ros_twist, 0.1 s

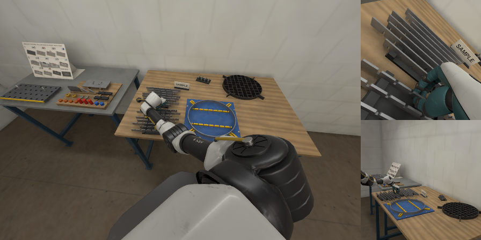R 641 -306 29, 0 0 -100, 75 -66 0, 0, tips 15 39 124, 24 53 125, 7 54 125, -10 40 63, -21 39 56. Base. Head -38 52. Camera 52 -50 698, 48 -38 -79, -62 -79 0

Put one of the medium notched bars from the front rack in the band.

twist: {linear: {x: -0.005, y: 0.002, z: 0.053}, angular: {x: 0.00, y: 0.00, z: 0.00}}
gripper: {position: 0.000}
thumb: {thumb_x: 0.000, thumb_y: 0.000, thumb_z: 0.000}
index: {index_x: 0.000, index_y: 0.000, index_z: 0.000}
middle: {middle_x: 0.000, middle_y: 0.000, middle_z: 0.000}
ring: {ring_x: 0.000, ring_y: 0.000, ring_z: 0.000}
little: {little_x: -0.006, little_y: -0.010, little_z: -0.005}
cmd_vel: {linear: {x: 0.000, y: 0.000}, angular: {z: 0.00}}
head: {pan: 0.00, tilt: 0.00}
